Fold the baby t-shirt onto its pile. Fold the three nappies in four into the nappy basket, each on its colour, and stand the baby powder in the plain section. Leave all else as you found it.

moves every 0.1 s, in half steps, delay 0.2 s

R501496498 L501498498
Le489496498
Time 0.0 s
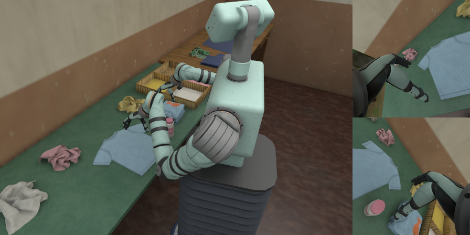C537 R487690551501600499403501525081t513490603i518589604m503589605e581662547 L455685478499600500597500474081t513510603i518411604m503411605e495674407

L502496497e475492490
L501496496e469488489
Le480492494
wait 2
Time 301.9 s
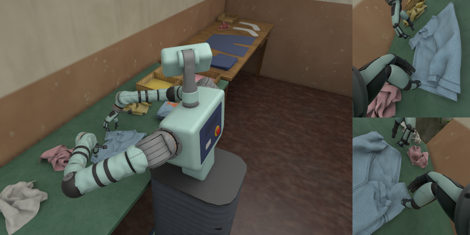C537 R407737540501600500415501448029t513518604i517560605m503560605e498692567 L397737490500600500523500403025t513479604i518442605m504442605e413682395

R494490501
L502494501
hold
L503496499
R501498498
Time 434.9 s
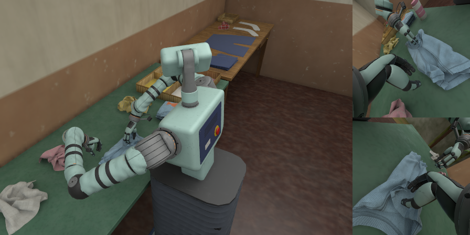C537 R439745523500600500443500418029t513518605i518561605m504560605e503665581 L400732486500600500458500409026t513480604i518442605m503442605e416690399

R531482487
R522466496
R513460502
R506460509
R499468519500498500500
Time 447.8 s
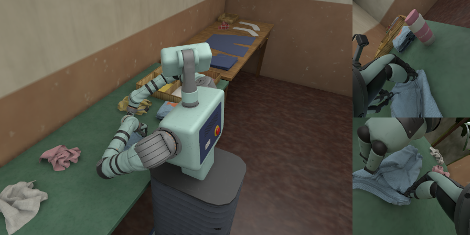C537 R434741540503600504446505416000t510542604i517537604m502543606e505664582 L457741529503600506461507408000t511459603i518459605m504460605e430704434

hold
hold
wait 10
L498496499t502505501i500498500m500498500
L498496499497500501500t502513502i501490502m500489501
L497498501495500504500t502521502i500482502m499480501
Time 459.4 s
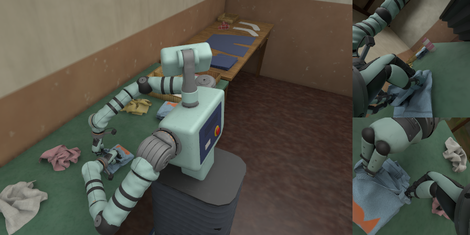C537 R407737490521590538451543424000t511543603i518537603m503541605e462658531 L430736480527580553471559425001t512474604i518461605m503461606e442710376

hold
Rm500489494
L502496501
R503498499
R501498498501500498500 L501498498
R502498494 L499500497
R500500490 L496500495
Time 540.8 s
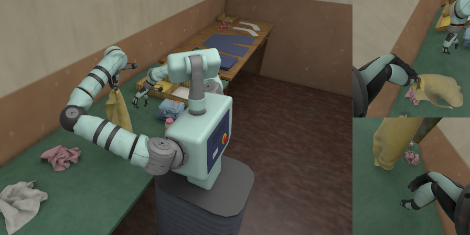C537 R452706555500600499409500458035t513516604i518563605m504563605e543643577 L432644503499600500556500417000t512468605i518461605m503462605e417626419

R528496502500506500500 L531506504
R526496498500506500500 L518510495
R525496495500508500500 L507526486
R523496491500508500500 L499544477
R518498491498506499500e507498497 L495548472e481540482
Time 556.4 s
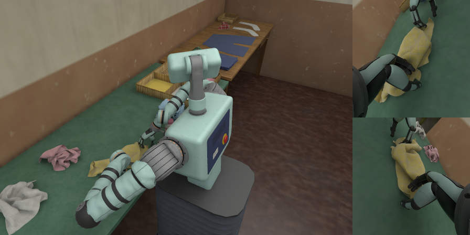C537 R462748516501600500404501473035t513516604i518563605m504563605e530676573 L436748470500600501534501406030t512482604i518439605m503439605e428696375

R501502498 L501502498
R501502498 L503502499
R503502499 L503502499
L501502498
R501500498
R501502498 L501502498
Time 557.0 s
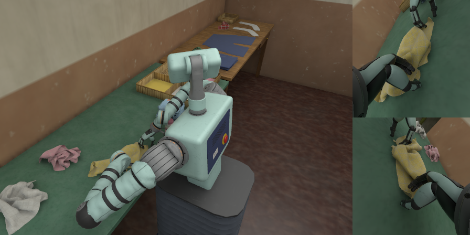C537 R462749516501600500404501473035t513516604i518563605m504563605e530677573 L436749470500600501534501406030t512482604i518439605m503440605e429697375

R501502498
R501504498
Lm500499500
R501502498m499501500
hold
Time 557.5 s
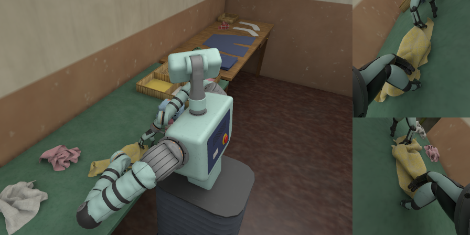C537 R462749516500600500404500473034t513516604i517562605m503562605e530677573 L436749470500600501534501406030t512482604i518439605m503439605e429697375

hold
Rt500504500i500496500m500496500 Lt500495500i500505500m500504500
hold
Rt500504500i500495500 Lt500495500m500504500
R503502499t500504500i500495500m500496500 Lt500495500i500505500m500504500
Rt500504500i500495500m500496500 Li500505500m500504500
Ri500495500m500496500 Lt500496500i500505500m500504500
Rt500504500i500495500m500496500 Lt500496500i500505500m500504500
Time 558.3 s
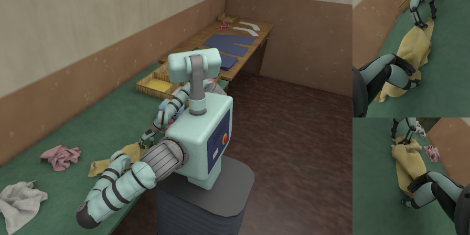C537 R462749516500600500404500473025t513520604i517559605m503558605e530677573 L436749471500600502534501406019t513476605i518444605m503444605e429697375

Rt500504500i500495500m500496500 Lt500496500i500505500m500504500
Ri500495500m500496500 Lt500496500i500505500m500504500
R503500499t500504500i500495500m500496500 Lt500496500i500506500m500504500
Rt500504500i500495500m500496500 Lt500495500i500506500m500504500
R503502499t500504500i500495500m500496500 Lt500495500i500506500m500504500
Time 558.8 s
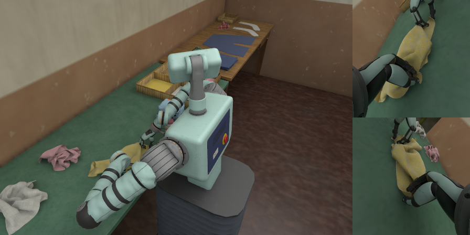C537 R462749516501600500404500473014t513525604i517553605m503552605e530677573 L436749471500600502534501406008t513470605i518450606m503450605e429697375

Rt500504500i500494500m500496500 Lt500495500i500507499m500504500
Rt499504500i500494500m500496500 L502502497t500495500i500507498m500504500
Rt499504500i500494500m500495500 Lt500494499i500502499m500505500
Rt500504500i500494499m500495500 Lt500493499m500505500
Rt500505500i500494498m500495500 L501500498t500497499m500505500
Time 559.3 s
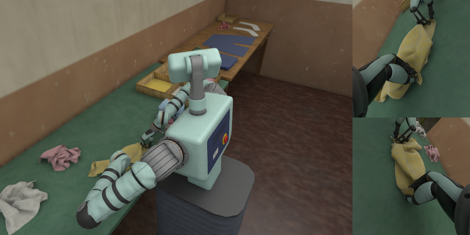C537 R462749516501600500404501473002t513531604i517545606m503546605e530677573 L436749470500600501534501406000t512466605i518456606m503456605e429697375

Rt500505500i500494498m500495500 Lt501496498i499503499m500501499
Rt500502500i500498500 L501502498t501491497i499506498m500502498
Rt500507498i500495498m501498499 Lt501486496i499508498m501503498
R503502499t501512496i499490496m501497498 Li499509497
Rt501514495i499490496m501496498 Lt502486496
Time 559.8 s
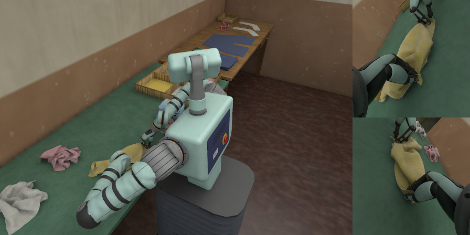C537 R462749516501600500404501473000t513532606i518544606m503541606e530677573 L436749470500600501534501406000t512466605i518455606m503457605e429697375

Lm500504498
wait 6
R504492501 L498496499
R504482501t502521492i498487495m500494497 L498486499t503480492i499513495m501507497
R503472502t503530485i497481490m500491494 L499474497499498502500t504471485i498519490m501510494
R503466502t504533483i497479489m501490494 L499466497t504468483i498521489m501511494
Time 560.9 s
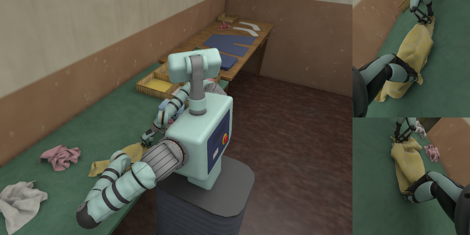C537 R462749516501600500404501473000t513531605i518541605m504541606e530677573 L436748470500600501534501406000t512465606i517456606m503457606e429697375

R503462499 L499462497499498502500
R503462499 L499462497
R502464501 L499462494498496499500
R498462503 L497462493t505470484
R497462501 L497462493500496500500
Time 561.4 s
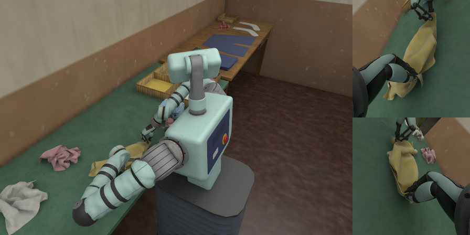C537 R463740516501600500404501473000t511534605i518540605m502540605e531671575 L435740470499600500535501406000t512463605i518458605m502460604e426693375

R497462498 L497462493
R497470498 L497468493500496500500
R497480501 L499478494
R500488500 L499488497
R501494498
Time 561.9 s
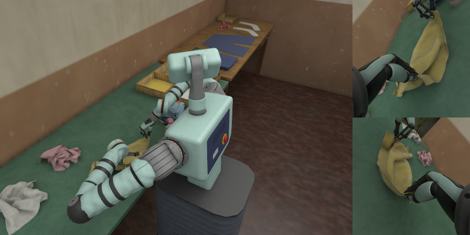C537 R461731517501600500404501473000t511534605i518540605m502540605e531664576 L434731468500600500539500408000t512462605i518458605m502460604e423688374

hold
hold
L501498498
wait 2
R496486502 L493486495
R492472504499502502500 L486472493500498500500
R490458508 L480458491
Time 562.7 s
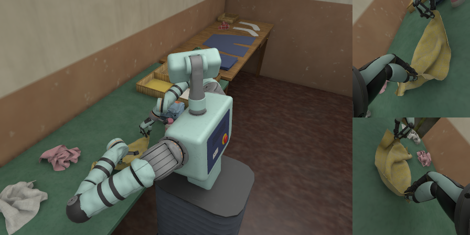C537 R461730517501600500404501473000t511534605i518540605m502540605e530663576 L434729468500600500539500408000t512462605i518458605m502460604e423687374

R488448511502502501500 L478450490500498500500
R486444510 L479446488502498501500
R484444509500504500500 L480446486
R487442508e496456499 L479446488500498500500
R490442508500502500500 L481444489500496500500
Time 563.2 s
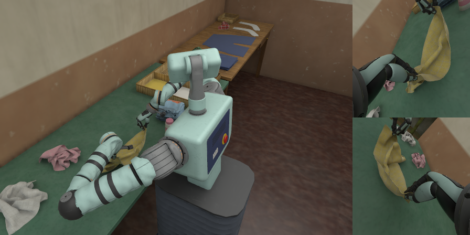C537 R457717520500600500403500475000t511534605i518540605m502540605e530655577 L427717465499600500541501409000t512462605i518458605m502460604e420678371

R491444506500502500500 L485442490
R493442503500502500500 L488442492500498500500
R495442504500502500500 L488442492
R495442504500504500500 L487440494500498500500
R494442501 L489440495500496500500
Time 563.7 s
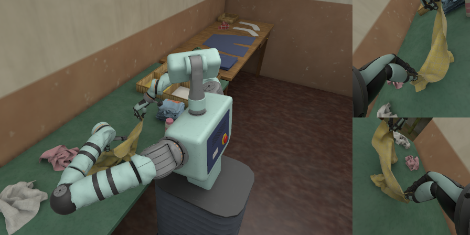C537 R454702521500600500403500477000t511534605i518539605m502540605e530644576 L423702463499600501543501410000t512462605i518458605m502460604e418666368

R496440502 L492438494
R499438502500502500500 L493438495
R500438500 L496440495500498500500
R500438500500502500500 L496440495
R501440498 L497438493
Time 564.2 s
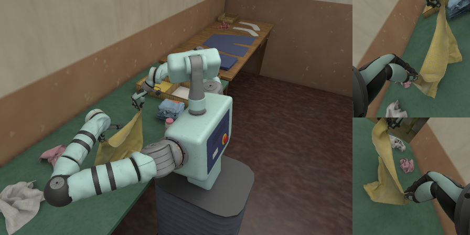C537 R453686522500600499402500480000t511534605i518539605m502540605e532636575 L420686462499600501545501410000t512462605i518458605m502460604e418654367

R503440499 L500438493
R504438498 L502440494
R507440497 L503440495
R507442497 L505442493
R507452497 L506454495
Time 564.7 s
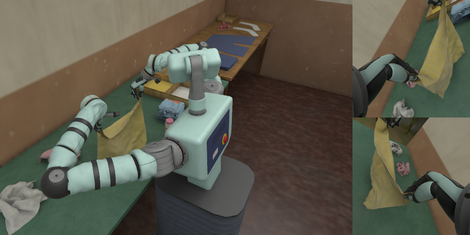C537 R453670522500600499402500480000t511534605i518539605m502540605e534628573 L419670460499600501545501411000t512462605i518458605m502460604e418644367

R505468496 L505468496
R503482495 L504482498
L501492498
hold
hold
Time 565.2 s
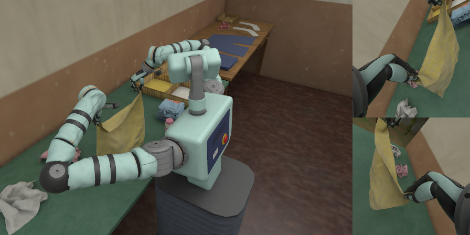C537 R454661521500600499402500480000t511534604i518540605m502539605e535624572 L420661459499600501545501411000t512462605i518458605m502460604e419638367

R503498499
hold
hold
hold
hold
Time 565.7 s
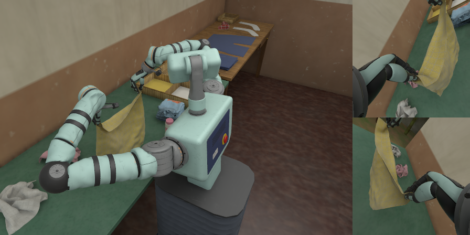C537 R454661521500600499402500480000t511534604i518540605m502539605e535624572 L420661459499600501545501411000t512462605i518458605m502460604e419638367

hold
hold
hold
hold
hold
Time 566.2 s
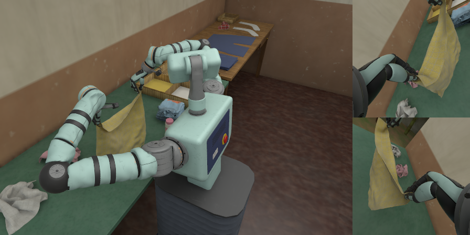C537 R454661522500600499402500480000t511534604i518540605m502539605e535624572 L420661459499600501545501411000t512462605i518458605m502460604e419638367

hold
hold
hold
hold
hold
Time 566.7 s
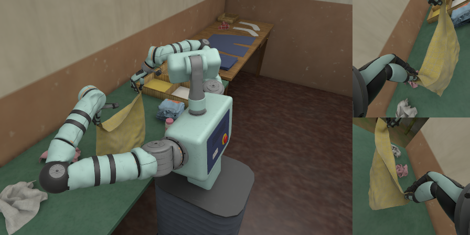C537 R454661522500600499402500480000t511534604i518540605m502539605e535624572 L420661459499600501545501411000t512462605i518458605m502460604e419638367

hold
hold
hold
hold
hold
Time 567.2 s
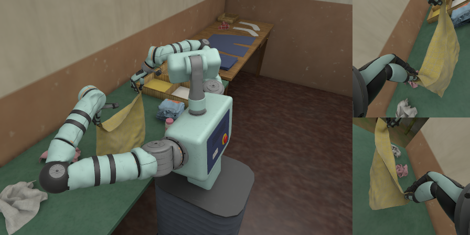C537 R454661522500600499402500480000t511534604i518540605m502539605e535624572 L420661459499600501545501411000t512462605i518458605m502460604e419638367

hold
hold
hold
R504498498 L504502498500498500500
R507500497502502501500 L506508495
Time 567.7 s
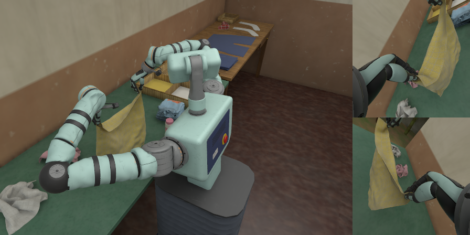C537 R454661522500600499402500480000t511534604i518540605m502539605e535624572 L420661459499600501545501411000t512462605i518458605m502460604e419638367

R509502497 L510512490499498502500
R512504496500502500500 L511514488
R515504496 L513516487500498500500
R515504496 L513518487
R514504497500502500500 L513516487500498500500
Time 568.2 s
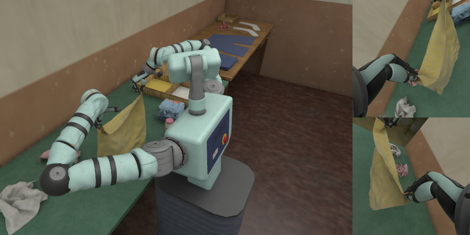C537 R456663521500600500402500482000t511534604i518540605m502539605e536624572 L421665457499600500547501412000t512462605i518458605m502460604e420639365

R514502497 L513516487500496500500
R514502497 L512516486
R514502497500502500500 L512516486498498499500
R512504496 L512516486498498499500
R512504496 L512516489500498500500
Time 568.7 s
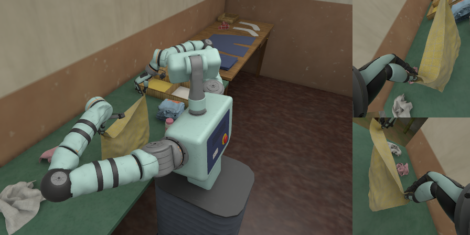C537 R459664520500600500402500483000t511534604i518540605m502539605e539624573 L424671454499600500549501413000t512462605i518458605m502460604e422640361

R511502498 L510514490500498500500
R509500497500502500500 L508508491
hold
hold
L501498498
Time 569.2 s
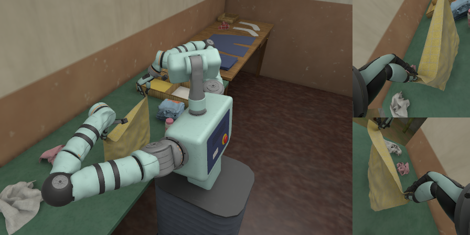C537 R462666520500600500401500484000t511534604i518540605m502539605e541624573 L427675451499600500550500413000t512462605i518458605m502460604e424640358

hold
hold
hold
hold
hold
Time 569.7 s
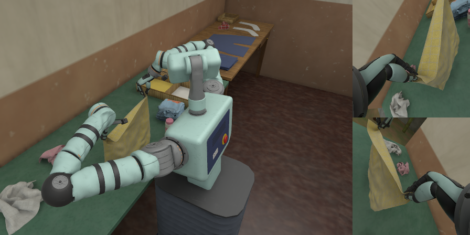C537 R462666520500600500401500484000t511534604i518540605m502539605e540624573 L427675451499600500550500413000t512462605i518458605m502460604e424640358

hold
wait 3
R498506503 L496506502
R493516507 L488516504
R484522509501498498500 L481524506
R478526511 L476528510
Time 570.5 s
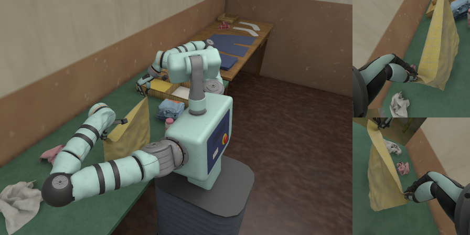C537 R461666520500600500401500484000t511534604i518540605m502539605e540625573 L426675451499600500550500413000t512462605i518458605m502460604e424641358

R475526515500500500500e483510503 L472528512
R474524516 L470524516e488532514
R470520516 L470518516502498501500e489532517
R469518517 L470516516
R467516516 L469516517
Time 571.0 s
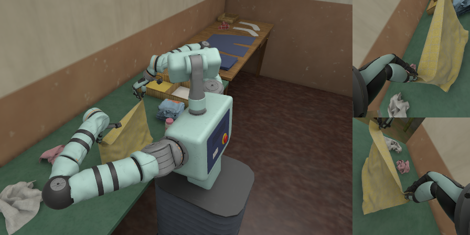C537 R455674524501600500401501483000t511535604i518540605m502539605e536628574 L419683455500600500550500413000t512462605i518458605m502460604e421648361

R466518518 L469518517
R470522519 L470520516
R473522515 L473522515
R475524515 L474522514
R475526515 L475524512
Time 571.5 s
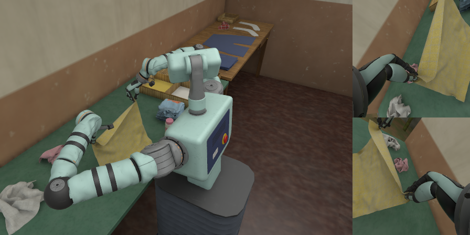C537 R445680529501600500401501483000t511535604i518540605m502539605e529632574 L410689460500600500551500414000t512462605i518458605m502460604e419654365

R475528515 L475528512
R475528515 L475530515
R475528515 L475528515
R474528516 L474528514
R476528517 L475528515
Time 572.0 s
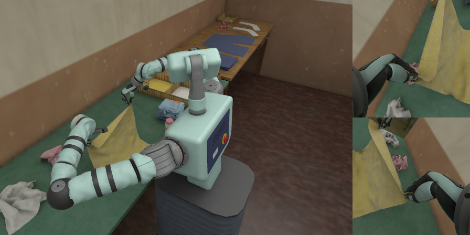C537 R438688533501600500401501483000t511535604i518540605m502539605e524638574 L402697464500600500551500414000t512462605i518458605m502460604e417661369

R475526515 L474526516
R477526513 L474524516
R477526513 L475526515
R474526514 L475526512
R473524515 L474526514
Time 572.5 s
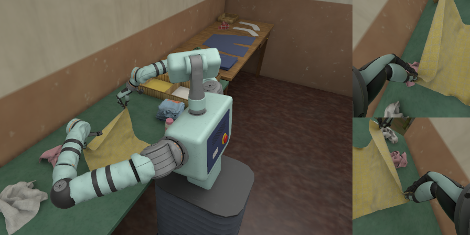C537 R430696538501600500401501483000t511535604i518540605m502539605e519644573 L394705468500600500551500414000t512462605i518458605m502460604e416667374

R473524515 L474526514
R473526515 L474526514
R474526514 L475526515
R475524512 L477524513
R480520511 L480520508
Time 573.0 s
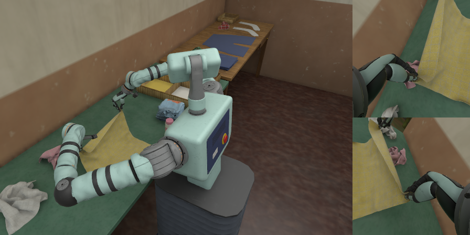C537 R422704542501600500401501483000t511535604i518540605m502539605e513649571 L386713472500600500551500414000t512462605i518458605m502460604e416672380

R488512507 L488512507
R494504501 L496504502
hold
hold
hold
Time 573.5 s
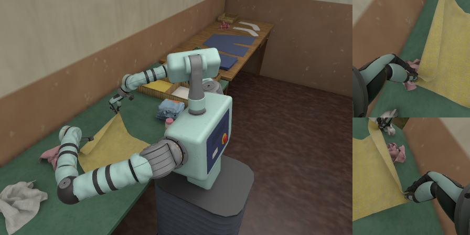C537 R417710544501600500401501483000t511535604i518540605m502539605e509653570 L381719475500600500551500414000t512462605i518458605m502460604e416675383

R503496499
R503498499
R507506497500498500500 L504504498
R510514492 L508514498
R517522490500496500500 L514522497500502500500
R521528490500496500500e508512503 L516526494
